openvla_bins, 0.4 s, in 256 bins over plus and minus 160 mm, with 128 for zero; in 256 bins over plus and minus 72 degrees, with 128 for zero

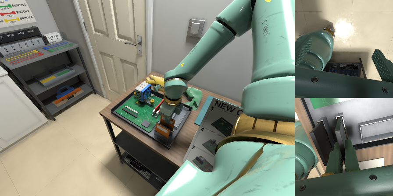R 95 99 566, 0 73 68, 58 -55 60, 6. L -495 464 13, -1 73 68, -66 -51 55, 110. Base. Head -41 43. Camera 567, 0 -73 -68

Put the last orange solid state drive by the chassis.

128 137 136 128 128 128 1 128 128 128 128 128 128 255 128 128 128 128 128
